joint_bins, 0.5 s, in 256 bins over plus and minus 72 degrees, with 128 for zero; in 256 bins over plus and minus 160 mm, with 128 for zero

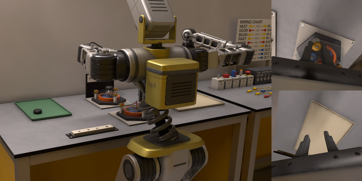R joints 84 90 -69 120 -82 104 -97, 319 -394 1022, 0 0 -100, 79 61 0, 40. L joints 90 -10 -95 86 90 -85 -167, 326 -138 918, 0 0 -100, -99 -12 0, 24. Torso joints 402. Base. Camera -1111 825 1409, 82 -52 -25, -53 -85 4

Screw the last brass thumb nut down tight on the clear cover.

128 128 128 128 128 128 128 92 128 128 128 128 128 128 128 90 128 128 128 128
